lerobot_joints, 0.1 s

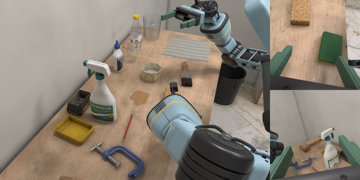R joints 82 47 -11 110 -76 56 -17, 538 -215 1234, 48 88 0, 88 -48 0, 90. L joints 155 32 -131 117 -26 24 -59, 438 17 979, -3 -71 -70, -100 4 -1, 86. Torso joints 379. Camera 354 660 1594, 28 -73 -62, -93 -37 0
{"right_j1.pos": 81.5, "right_j2.pos": 47.2, "right_j3.pos": -10.7, "right_j4.pos": 110.3, "right_j5.pos": -75.7, "right_j6.pos": 56.2, "right_j7.pos": -16.5, "right_grip.pos": 81, "left_j1.pos": 154.8, "left_j2.pos": 32.1, "left_j3.pos": -130.8, "left_j4.pos": 117.3, "left_j5.pos": -25.9, "left_j6.pos": 23.9, "left_j7.pos": -58.5, "left_grip.pos": 79, "t1.pos": 379.4}

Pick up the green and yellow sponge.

{"right_j1.pos": 81.3, "right_j2.pos": 47.2, "right_j3.pos": -10.7, "right_j4.pos": 110.3, "right_j5.pos": -75.7, "right_j6.pos": 56.1, "right_j7.pos": -16.6, "right_grip.pos": 81, "left_j1.pos": 158.1, "left_j2.pos": 27.1, "left_j3.pos": -131.9, "left_j4.pos": 122.5, "left_j5.pos": -33.6, "left_j6.pos": 20.9, "left_j7.pos": -47.1, "left_grip.pos": 79, "t1.pos": 380.5}
